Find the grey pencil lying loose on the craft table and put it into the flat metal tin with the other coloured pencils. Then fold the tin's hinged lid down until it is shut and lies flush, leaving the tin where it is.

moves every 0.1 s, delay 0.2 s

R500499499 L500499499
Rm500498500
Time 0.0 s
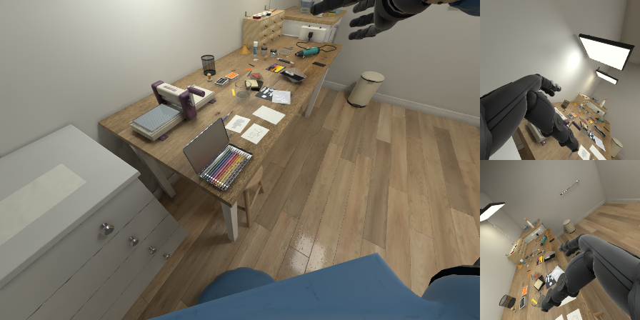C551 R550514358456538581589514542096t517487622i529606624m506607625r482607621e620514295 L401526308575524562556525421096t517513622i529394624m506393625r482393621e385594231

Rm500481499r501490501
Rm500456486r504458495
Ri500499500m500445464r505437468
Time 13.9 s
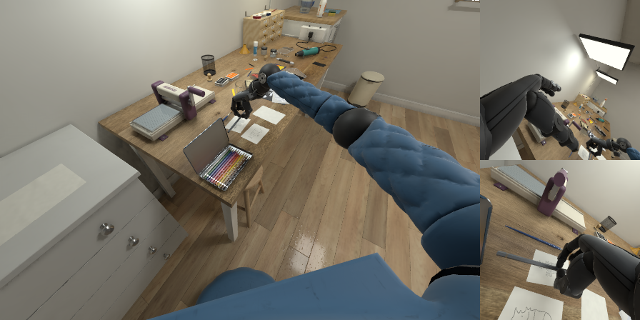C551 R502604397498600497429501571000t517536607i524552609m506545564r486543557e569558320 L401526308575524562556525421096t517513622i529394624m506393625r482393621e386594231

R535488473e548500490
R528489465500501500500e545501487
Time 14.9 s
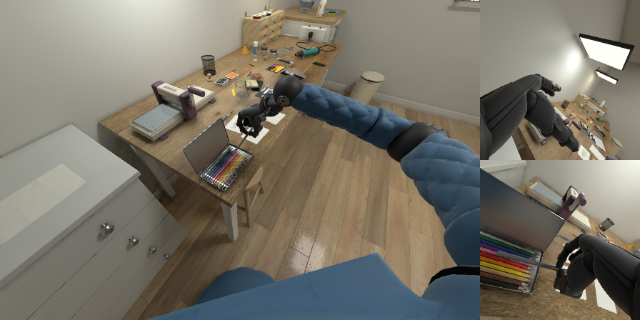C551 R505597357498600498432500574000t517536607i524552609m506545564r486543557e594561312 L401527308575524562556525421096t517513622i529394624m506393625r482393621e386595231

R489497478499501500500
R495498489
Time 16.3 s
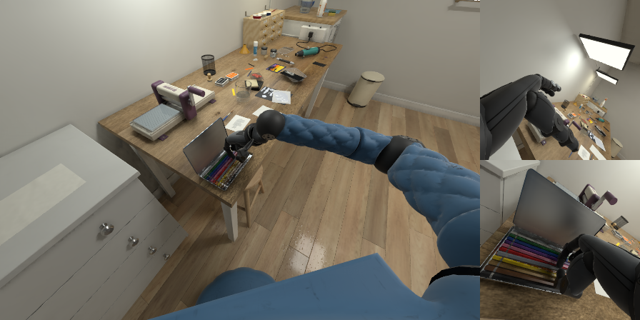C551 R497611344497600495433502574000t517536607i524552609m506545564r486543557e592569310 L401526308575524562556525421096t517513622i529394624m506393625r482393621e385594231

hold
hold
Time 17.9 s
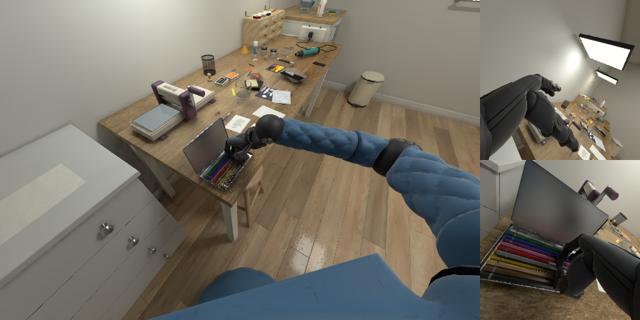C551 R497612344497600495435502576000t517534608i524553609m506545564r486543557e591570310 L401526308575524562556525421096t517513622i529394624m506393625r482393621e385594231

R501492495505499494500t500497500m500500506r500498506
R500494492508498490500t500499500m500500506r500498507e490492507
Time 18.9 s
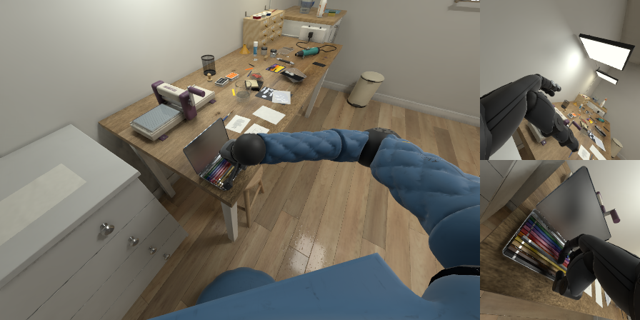C551 R499611338530592525430504572004t517532608i525561609m506543574r487540566e580567315 L401526308575524562556525421096t517513622i529394624m506393625r482393621e386594231

hold
R501500499
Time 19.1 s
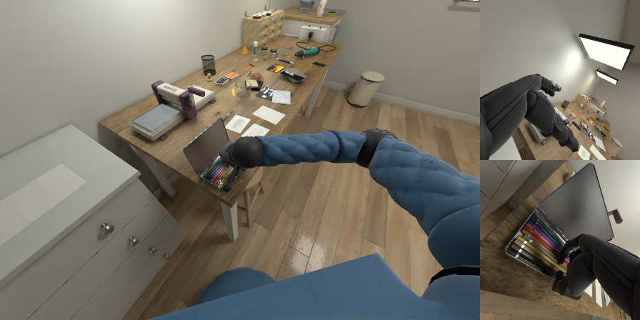C551 R498612338530592525430504572004t517532608i525561609m506543574r487540566e579568315 L401526308575524562556525421096t517513622i529394624m506393625r482393621e386594231

R501494499
R501486499
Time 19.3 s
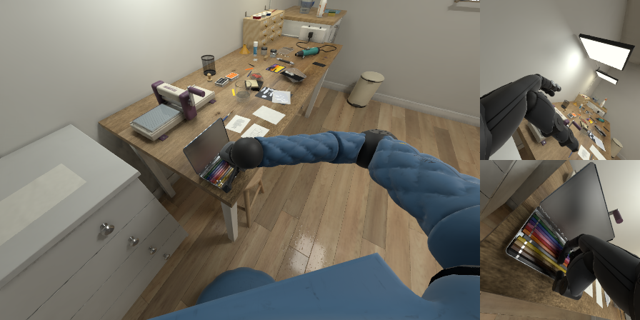C551 R498612338530592525430504572004t517532608i525561609m506543574r487540566e579568315 L401526308575524562556525421096t517513622i529394624m506393625r482393621e386594231

R501473499
R501464499e497480508
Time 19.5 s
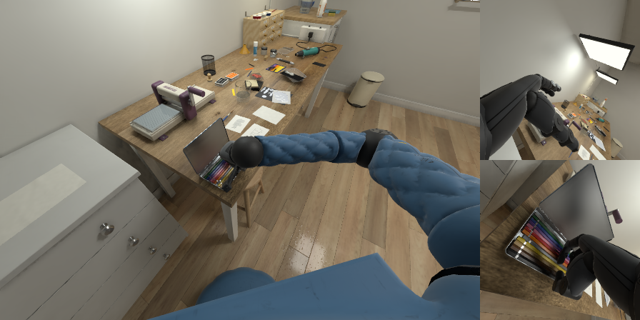C551 R498609338530592525430504572004t517532608i525561609m506543574r487540566e579567315 L401526308575524562556525421096t517513622i529394624m506393625r482393621e386594231

R501459499
R501460499
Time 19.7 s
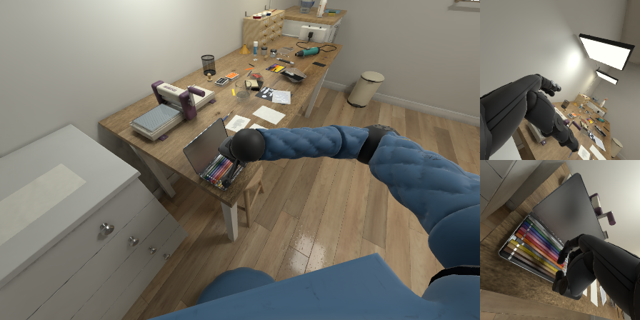C551 R498602338530592525430504572004t517532608i525561609m506543574r487540566e579562317 L401526308575524562556525421096t517513622i529394624m506393625r482393621e385594231

R500470499
R501481499
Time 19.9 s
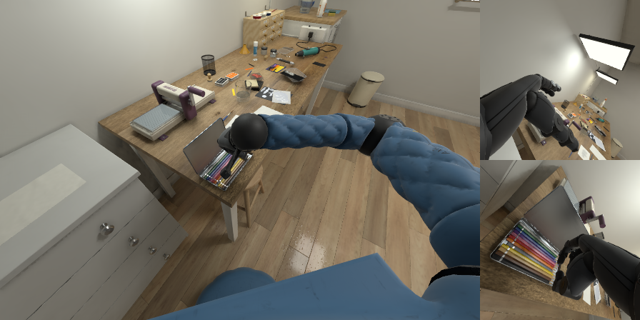C551 R499593338530592525430504571004t517532608i525561609m506543574r487540566e578558319 L401526308575524562556525421096t517513622i529394624m506393625r482393621e385594231

R501491500
hold
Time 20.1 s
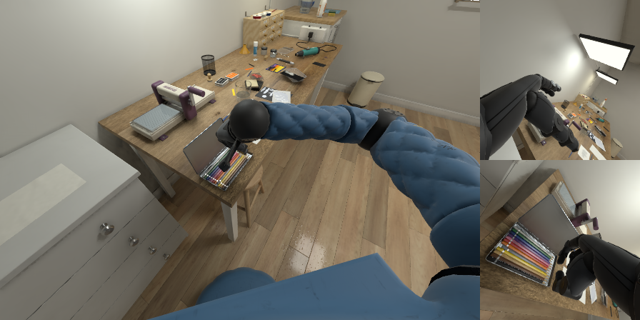C551 R498589337530592525430504572004t517532608i525561609m506543574r487540566e578556319 L401526308575524562556525421096t517513622i529394624m506393625r482393621e385594231

hold
R501498499
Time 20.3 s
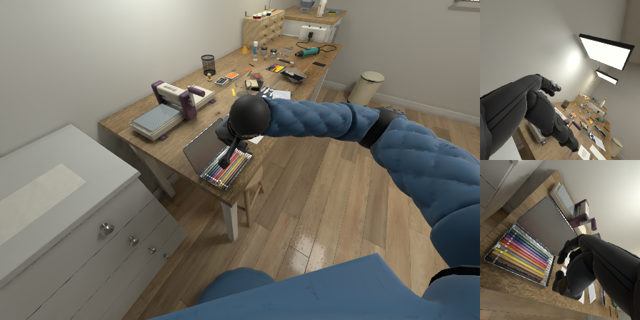C551 R498588338530592525430504572004t517532608i525561609m506543574r487540566e578556319 L401526308575524562556525421096t517513622i529394624m506393625r482393621e385594231

R501498499501500500500t500497500i500503500
R499495500503500501500t500491500i501508500
R496491501505500503500t500490501i501509500
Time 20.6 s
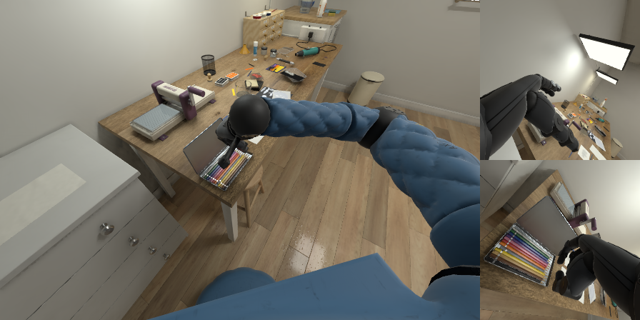C551 R498588338530592525430504572004t517532608i525561609m506543574r487540566e577556319 L401526308575524562556525421096t517513622i529394624m506393625r482393621e385594231

R490486503509499505500
R484483506512499507500t500497500
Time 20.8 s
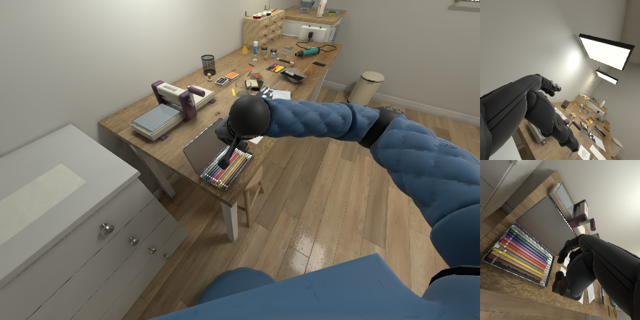C551 R498587338529592527430501572012t517527608i526566609m506543574r487540566e577555319 L401526308575524562556525421096t517513622i529394624m506393625r482393621e385594231

R475487511510500506500
R467494517506500504500
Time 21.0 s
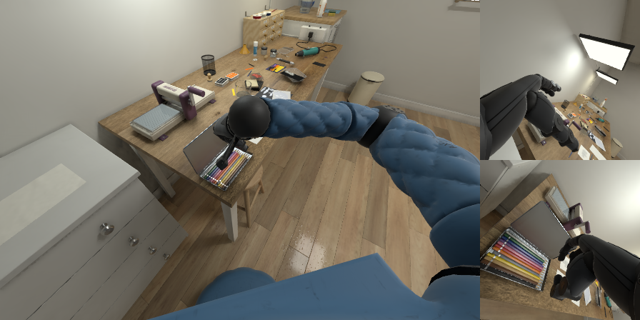C551 R495584339525590535430492571018t517522608i526570609m506543574r487540566e575555320 L401526308575524562556525421096t517513622i529394624m506393625r482393621e385594231

R461500520503500502500e467497503
R460504520
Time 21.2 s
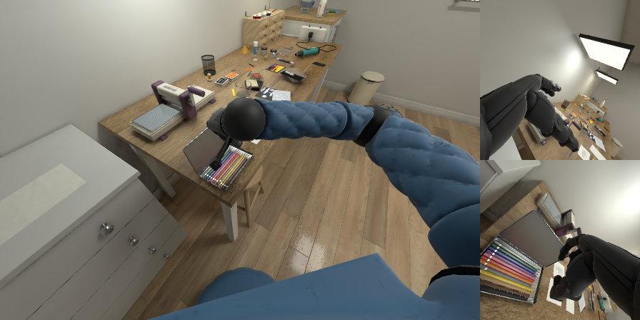C551 R488581343522589540430485570019t517522608i526571609m506543574r487540566e569555321 L401526308575524562556525421096t517513622i529394624m506393625r482393621e385594231

R470506515
R484510508
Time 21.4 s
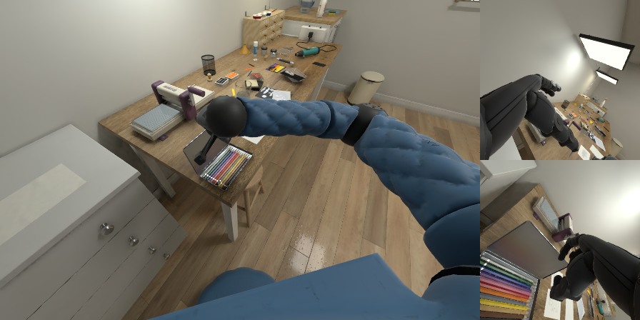C551 R479582348521588542431483570019t517522608i526571609m506543574r487540566e561554321 L401526308575524562556525421096t517513622i529394624m506393625r482393621e386594231

R499514500
R510515493
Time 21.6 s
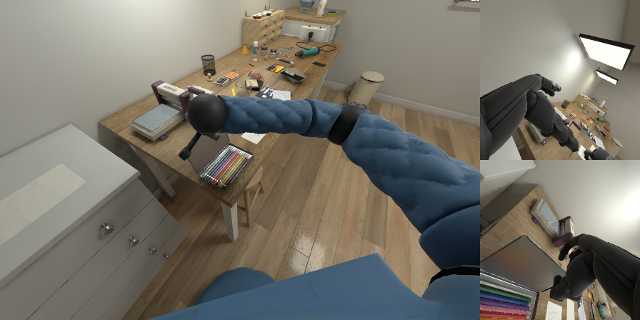C551 R473584351521588542431483570019t517522608i526571609m506544574r487540566e558555321 L401526308575524562556525421096t517513622i529394624m506393625r482393621e386594231

R519507488
R524498485
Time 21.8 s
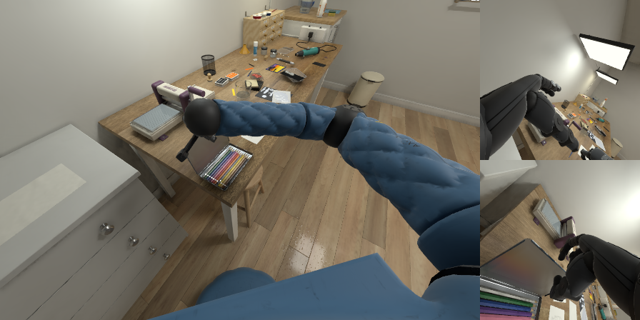C551 R474588350521588542431483570019t517522608i526571609m506544574r487540566e560557320 L401526308575524562556525421096t517513622i529394624m506393625r482393621e386594231

R527496484
R529499483e524501498
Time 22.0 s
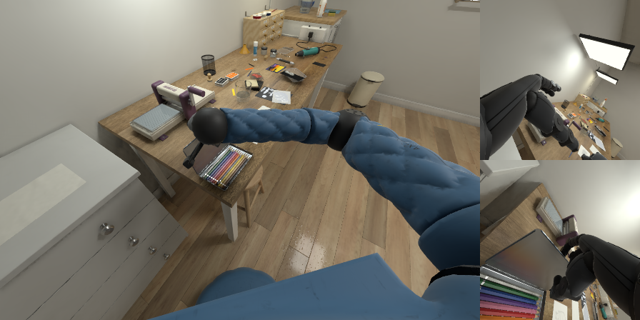C551 R478589347520588542431483570019t517522608i526571609m506544574r487540566e564558320 L401526308575524562556525421096t517513622i529394624m506393625r482393621e386594231

R528504482e524501497
R527509483
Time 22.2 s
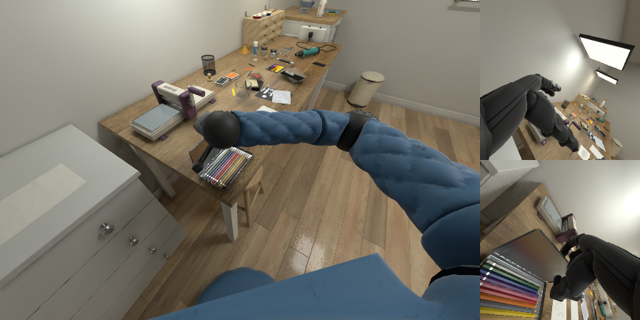C551 R484588344520588542431482570019t517522608i526571609m506544574r487540566e570559320 L401526308575524562556525421096t517513622i529394624m506393625r482393621e386594231

R525514484
R523517486
